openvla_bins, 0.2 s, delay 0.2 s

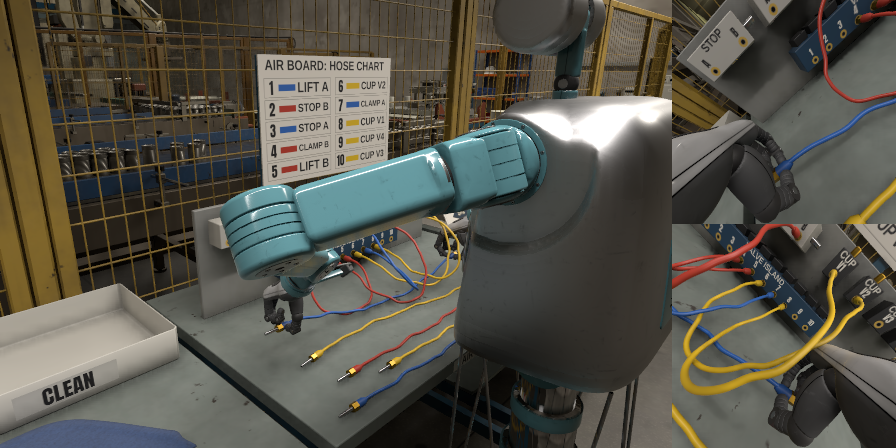R 324 100 1333, 1 95 32, -72 -21 66, 1, tips 18 35 105, 21 58 106, 7 43 68. L -106 218 963, -1 95 30, 75 21 -63, 1, tips 18 -35 105, 19 -58 106, 6 -44 68. Base. Camera 541, 0 -95 -30

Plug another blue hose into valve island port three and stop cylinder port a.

124 92 113 132 113 118 0 128 128 128 128 128 128 128 128 127 131 90 120 128 150 134 0 128 128 128 128 128 127 128 128 127 128 128 128
